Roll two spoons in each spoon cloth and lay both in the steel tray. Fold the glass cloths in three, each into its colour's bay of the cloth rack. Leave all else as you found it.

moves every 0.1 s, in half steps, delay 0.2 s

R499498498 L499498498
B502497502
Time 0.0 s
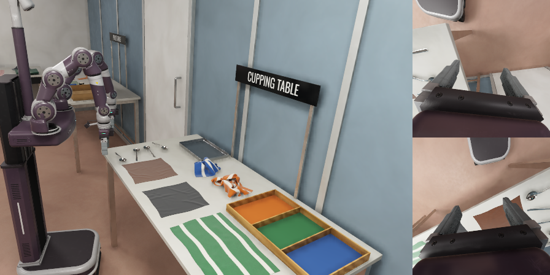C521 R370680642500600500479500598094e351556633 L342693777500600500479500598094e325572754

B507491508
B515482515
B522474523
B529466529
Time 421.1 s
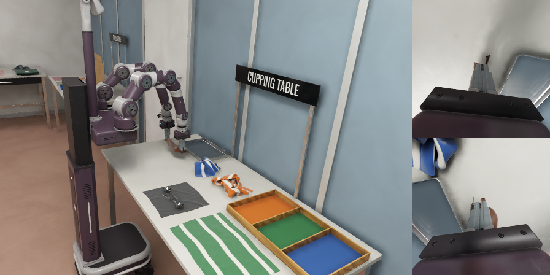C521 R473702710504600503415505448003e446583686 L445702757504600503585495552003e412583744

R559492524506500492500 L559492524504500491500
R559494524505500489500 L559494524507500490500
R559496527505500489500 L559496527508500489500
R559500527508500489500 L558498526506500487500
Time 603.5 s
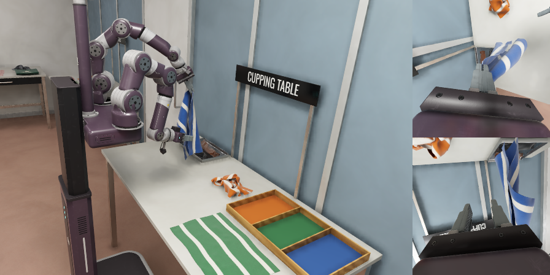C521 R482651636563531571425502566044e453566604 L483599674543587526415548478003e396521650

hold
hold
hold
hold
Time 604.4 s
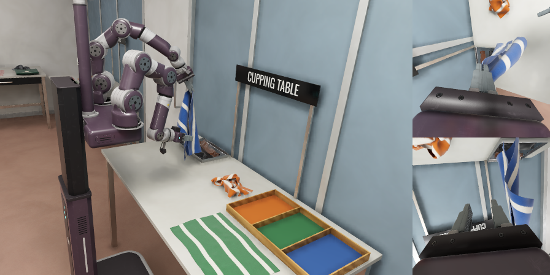C521 R482651636563531571425502566044e453566604 L483599674543587526415548478003e396521650

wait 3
L497496498
R498488499e498490496 L497486498e500488500
R498472499e498472496 L498470499e500472500
R498456499e498458499 L498458499e500462500
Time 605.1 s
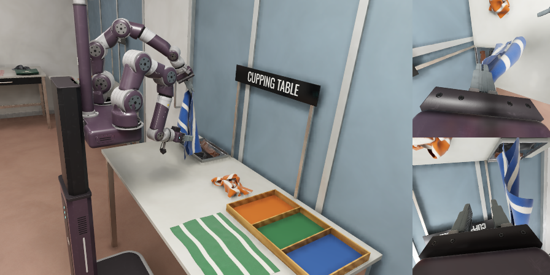C521 R482651636563531571425502566044e453565603 L483598674543587526415548478003e396520650

R497448501e498450499 L497450498e497458501
R497452501e498452499 L496450499e497456501
R498456499e500458500 L497456501e500458500
R498460499e502464501 L498462499e502460501
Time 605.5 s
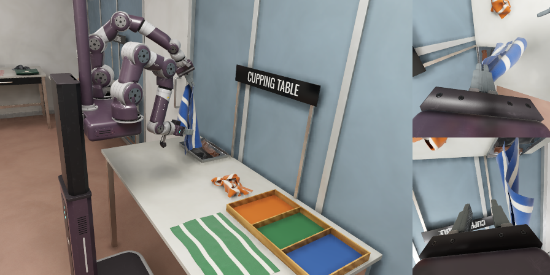C521 R482640636563531571425502566044e452555603 L483588674543587526415548478003e395511650

R498472499e503474502 L498472499e504464501
R498488499 L498486499
hold
hold
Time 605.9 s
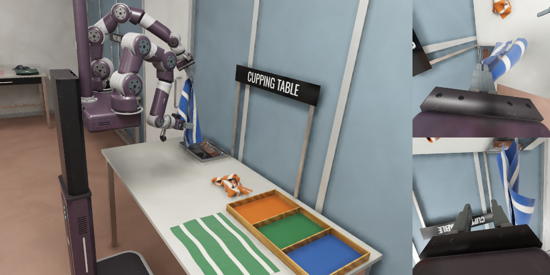C521 R482635636563531571425502566044e453549603 L483582674543587526415548478003e396504650

hold
hold
hold
hold
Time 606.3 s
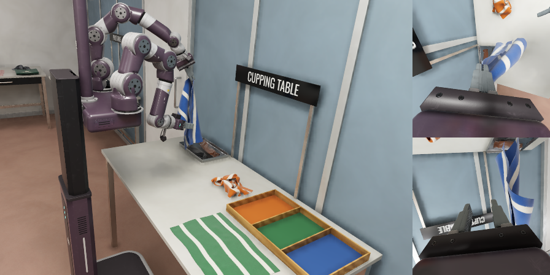C521 R482635636563531571425502566044e453549603 L483582674543587526415548478003e396504650

hold
hold
hold
hold
hold
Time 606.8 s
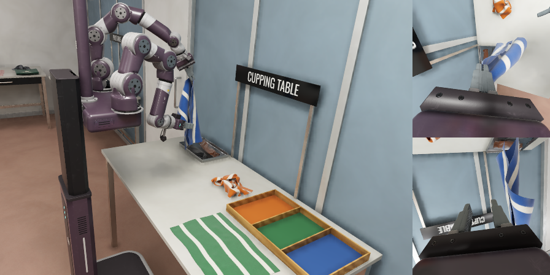C521 R482635636563531571425502566044e453549603 L483582674543587526415548478003e396504650

hold
L494500501498502499500
L493502503496504499500
R496500499 L489504505492504502500
L487506505491506503500
R494500498 L485510507488508504500
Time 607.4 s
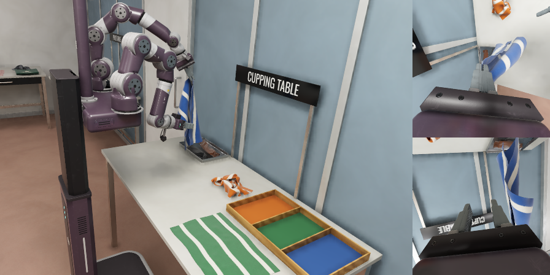C521 R482635636563531571425502566044e453549604 L483583675543587523415548479003e395503651

R494500498500498500500 L483512510487508505500
R494502498 L481512514492508509500
R494502498 L476514517498508513500
L473518518501508516500
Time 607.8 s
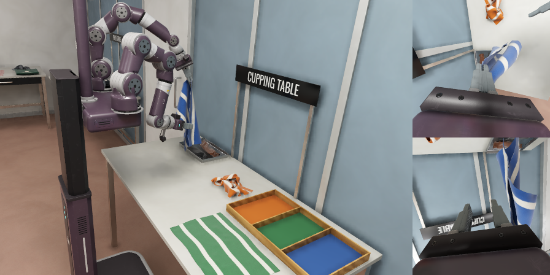C521 R481635636563531571425502566044e453550604 L480586677541590512412543480003e396503654

R494500498 L474520521502508518500
R494502498 L474518521502508518500
R494502498500498500504 L474518521500508517500
R494502498 L475518519499510516500
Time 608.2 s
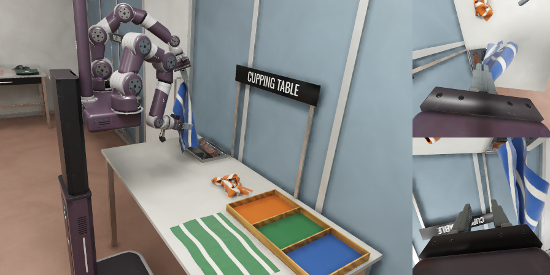C521 R480636636563531571425502566044e452551604 L474590682530595510406532486003e398504657

R494502498 L473518518499510516500
R494500498501500498497 L473520518499508516500
R494500498 L476520517499510516500
R496500499500498500500 L481516514498512513500
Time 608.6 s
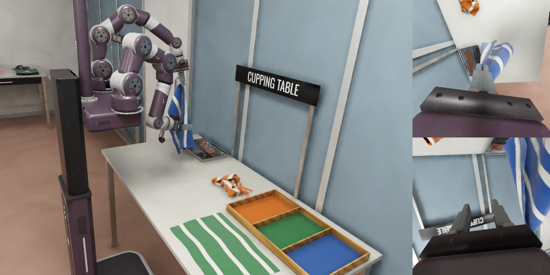C521 R479637636562531572424502565048e452552604 L469594686519598507402519493003e401506660

R496500499 L484512509499512512500
L489506505500514507500
R497500498 L493502503502518504500
L494498501503518502500
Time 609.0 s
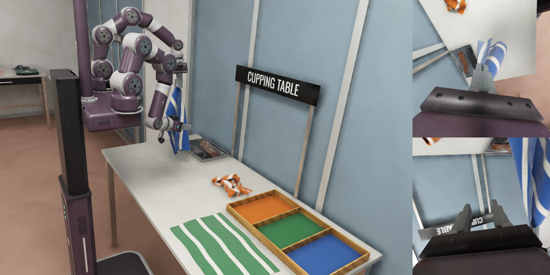C521 R479637636562531573423502564045e452552604 L465598689510599504401510502003e404508662

L497498501503518499500
L498498499503520499500
L497498498502520501500
L498498499502518501500
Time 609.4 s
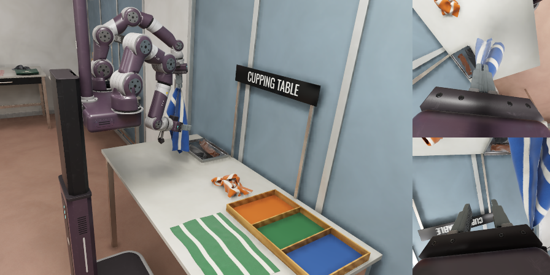C521 R478637635562531573423502564045e452552604 L465598690510599505402509516003e404508662

L498498499502518501500
R496500499 L498498499502518501500
L498498499502518501500
R497500498 L498498499502520501500
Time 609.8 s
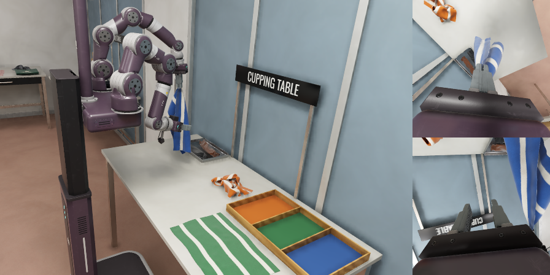C521 R478637636561531573423502564045e452552604 L465598690509599505406508532003e404508662

R497500498 L498498499503520499500
L497498498503518499500
L497498498502518501500
L498498499502518501500
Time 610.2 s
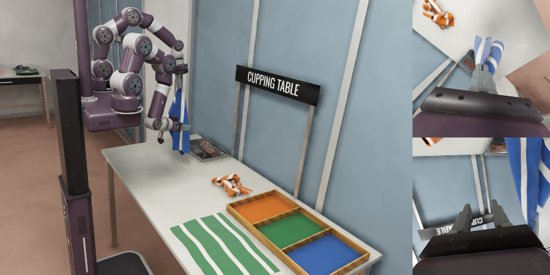C521 R478638636562531573423502564045e452553605 L465598690510599505411507544003e404508662

R498498499500500500504 L498498499502518501500
L498498499502520501500
L498498499502520501500
R497500498500500500497 L497500498503518499500
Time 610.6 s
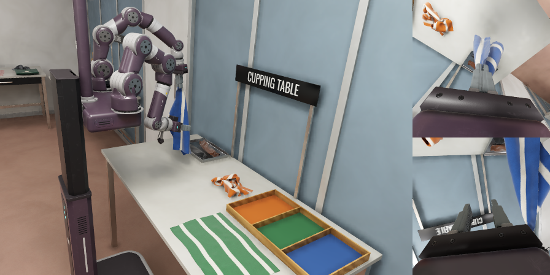C521 R478638636561531573423502564049e452553605 L465598690509599504418505557003e404508662

L497500498503518499500
L498498496502520501500
L499498497502520501500
L500498500502518501500
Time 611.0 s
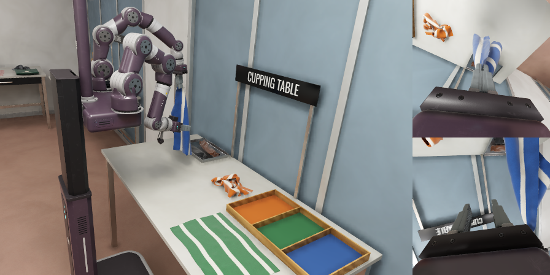C521 R478638636561531573423502564046e451553605 L465599690510599505427504568003e404508662

L500498500502518501500
L498498499503518499500
L497500498503518499500
L497500498502520501500
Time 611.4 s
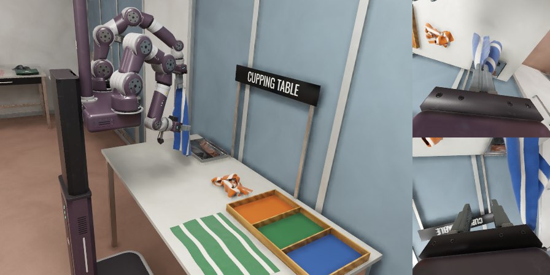C521 R478638636561531573423502564046e451553605 L465599690510599504438503578003e404508662

L497498498502520501500
L498498499502518501500
L498498499502518501500
L498498499503518499500
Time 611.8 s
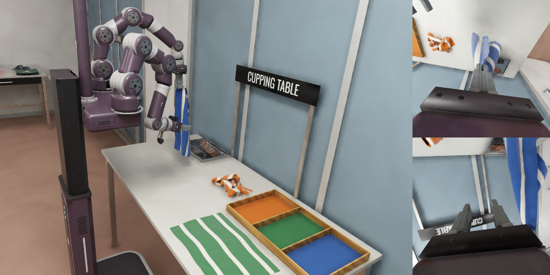C521 R478638635561531573423502564046e451553605 L465599690510599504450501587003e404508662

R498498499500500500504 L497498498503518499500
L497498498502520501500
L498498499502520501500
R498498499500500500497 L498498499502518501500
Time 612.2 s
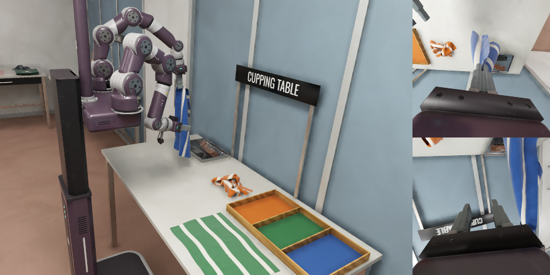C521 R478638636561531573423502564050e451553605 L465599690510599504463500593003e404508662

L499498497502518501500
L499498497503518499500
R498500499501500498508 L498498499503518499500
L496498499502520501500
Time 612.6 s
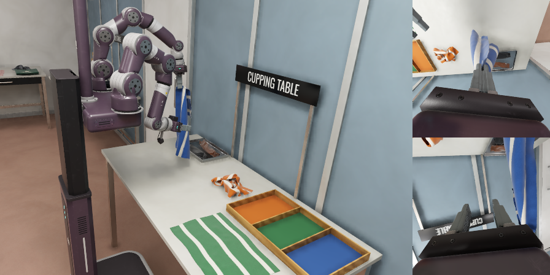C521 R478638636561531572423502564050e451553605 L465599690510599504477498597003e404508662

L498498499502520501500
L498498499502518501500
L498498499502516501500
L497498498502510501500
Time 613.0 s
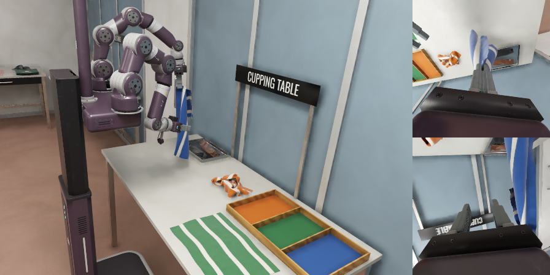C521 R478638636562531573423502564048e451553605 L465599690510599504492497600003e404508663

hold
hold
hold
hold
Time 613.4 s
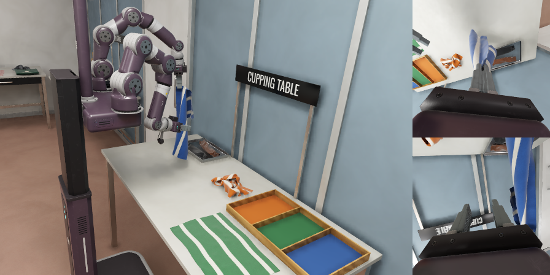C521 R478638636562531573423502564048e451553605 L465599690509599504498496600003e404508662

hold
hold
hold
hold
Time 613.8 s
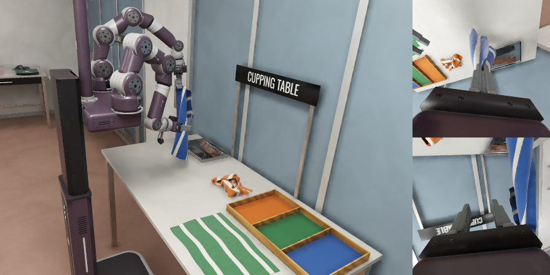C521 R478638636562531573423502564048e451553605 L465599690509599504498496600003e405508662

R497498501500498500500 L498498499501504498500
R497498505 L498500499501506498500
R494498508503498499500 L499498497500508500500
R495498511503496499500 L499498497502512501500
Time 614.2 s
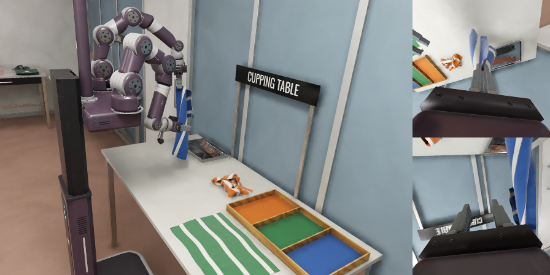C521 R478638636561531573423502564048e451553605 L465599690510599505499495600003e404508662

R494498515503496499500 L499498497503516499500
R493500517504496501503 L499498497503518499500
R490500518504496501500 L498496499502518501500
R490498518504494498496 L498498499502518501500
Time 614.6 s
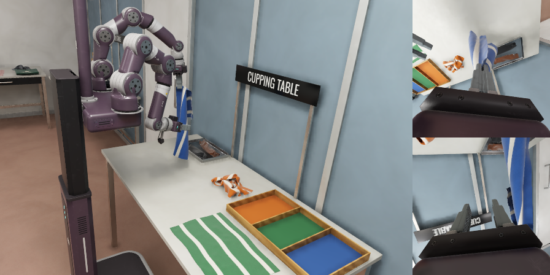C521 R477638639559529575421500562048e450554606 L465599690510599505510494599003e404508662

R493498517504494498500 L498498499502516501500
R493498517503496499500 L497498498502516501500
R492498519503496499500 L497498498503518499500
R492500519502494497500 L497498498503518499500
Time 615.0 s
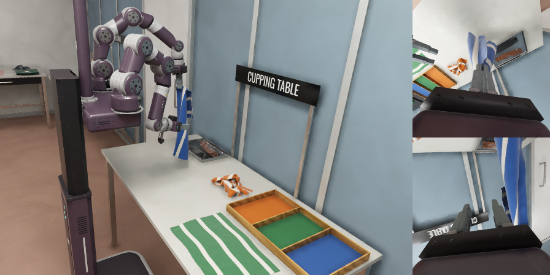C521 R475638643557526578419499559047e449555608 L465599690510599505523493597003e405508662

R493498517502494497500 L498498499502518501500
R493498517504496498500 L499498497502518501500
R493500517504496498500 L499498497502518501500
R492500519504494498500 L498498499502518501500
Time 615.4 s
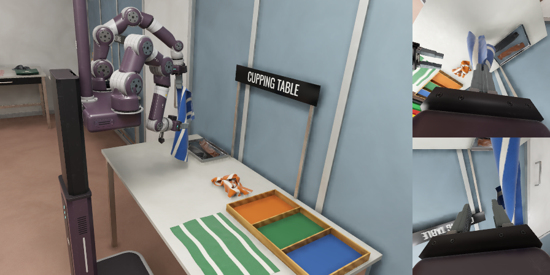C521 R474638648554523581417499556047e448557610 L465599690510599505538492592003e405508662

R490498518 L498498499502518501500
R493498517501496498503 L498498499503518499500
R491498516502496497500 L498498499501516498500
R493498514504496498496 L498498496500514500500
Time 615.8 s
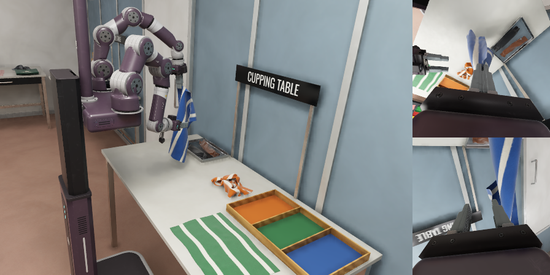C521 R473638652552521583415499553049e447558611 L465599690510599505549491587003e405508662

R495498511503496499500 L498498496502512501500
R496498509501496498500 L499498497502512501500
R497498508 L499498497502510501500
R497498505501498498500 L498498499500508500500
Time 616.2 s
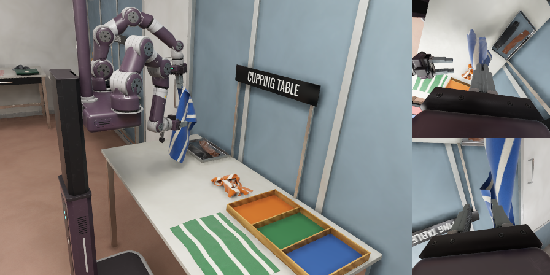C521 R472638656550519585414499551046e446559612 L465599690510599504558491581003e405508662

R495498504
R496498502 L497498498501504498500
hold
hold
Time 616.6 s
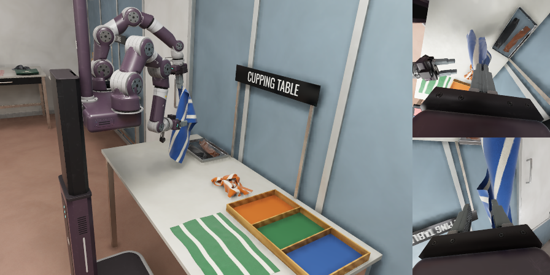C521 R471638657549518586413500549046e446559613 L465599690510599504562491578003e404508662

hold
hold
hold
hold
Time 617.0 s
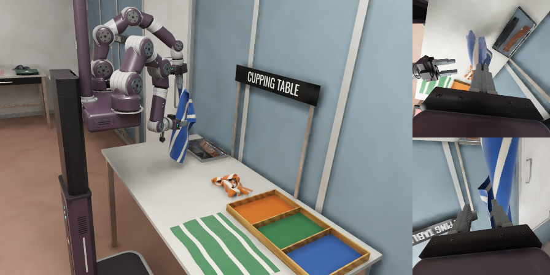C521 R471638657549518586413500549046e446559613 L465599690510599504563490577003e404507662

hold
hold
hold
hold
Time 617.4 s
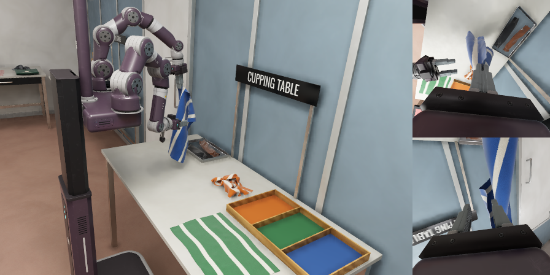C521 R471638657549518586413500549046e446559613 L465599690510599504563490577003e404507662

hold
hold
hold
hold
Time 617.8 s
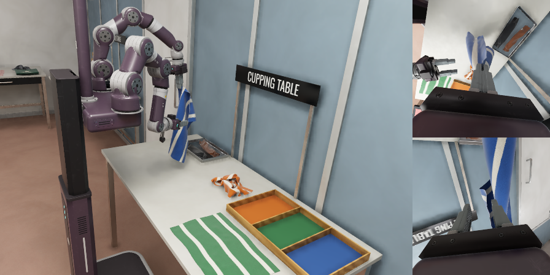C521 R471638657549518586413500549046e446559613 L465599690510599504563490577003e404507662

hold
hold
hold
hold
hold
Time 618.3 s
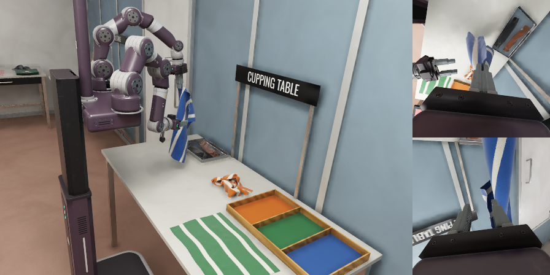C521 R471638657549518586413500549046e446559613 L465599690510599504563490577003e404507662

hold
hold
hold
hold
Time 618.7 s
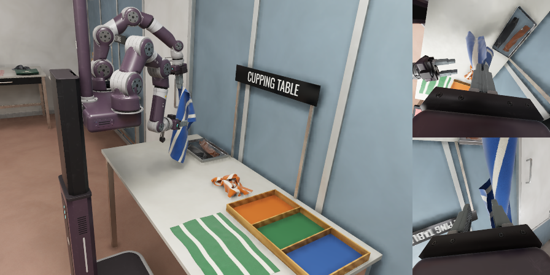C521 R471638657549518586413500549046e446559613 L465599690510599504563490577003e404507662

hold
hold
hold
hold
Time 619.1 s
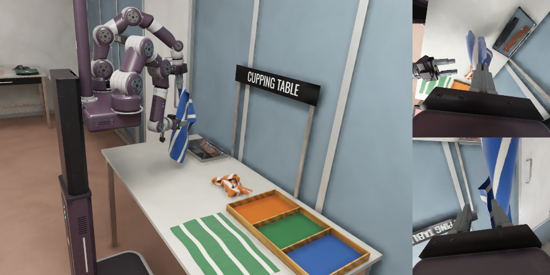C521 R471638657549518586413500549046e446559613 L465599690510599504563490577003e404507662

hold
hold
hold
hold
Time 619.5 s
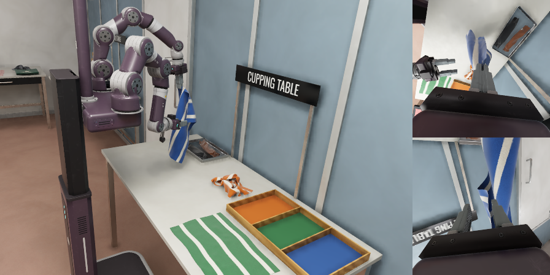C521 R471638657549518586413500549046e446559613 L465599690510599504563490577003e404507662

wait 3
R498498499
R499500504
R503502509503498499500
R506504516
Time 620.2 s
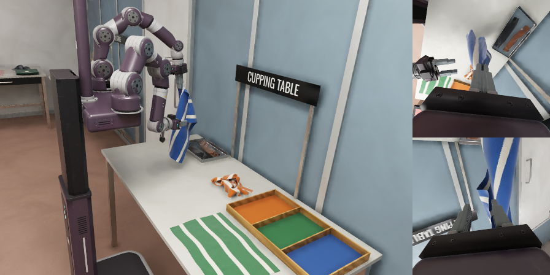C521 R471638658549518586413500549046e446560613 L465599690510599504563490577003e404507662

R510504521501498498500
R510504524501498498500
R510502524503498499500
R509504523
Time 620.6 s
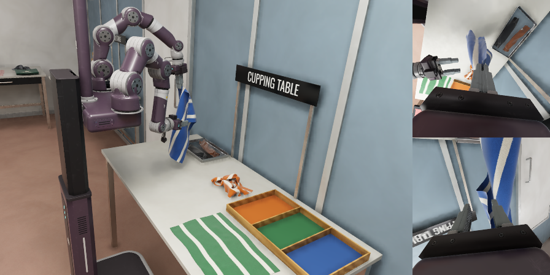C521 R473639662548516586412500548046e447562614 L465599690510599504563490577003e404507662

R510504524501496498500
R510504524
R510504524
R510502521500498500500
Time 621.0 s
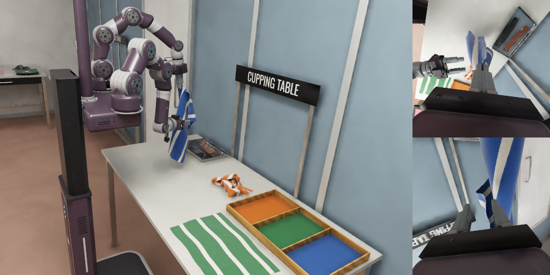C521 R476641668546514588411500546046e448564615 L465599690510599504563490577003e404507662

R510500521
R510502521
R511502522
R512500518
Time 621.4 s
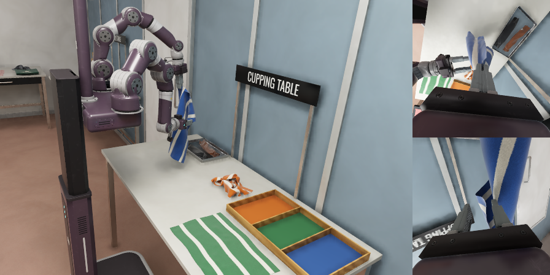C521 R478642674545514588411500545046e449565617 L465599690510599504563490577003e404507662

R508500513
R507500512
R505502511
R504500508
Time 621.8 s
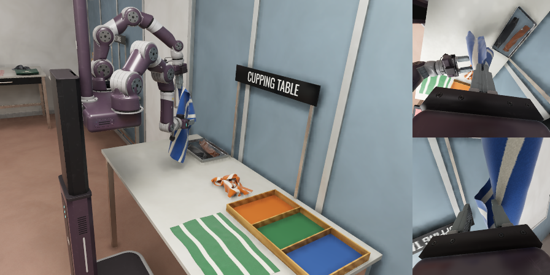C521 R481642678545514588411500545046e449566618 L465599690510599504563490577003e404507662

R501498506
hold
R498498499
hold
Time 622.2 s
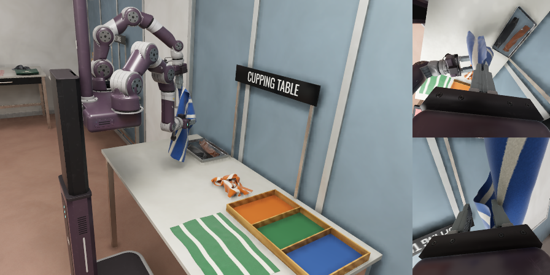C521 R482643680545514588411500545046e450567618 L465599690510599504563490577003e404507662

hold
hold
hold
hold
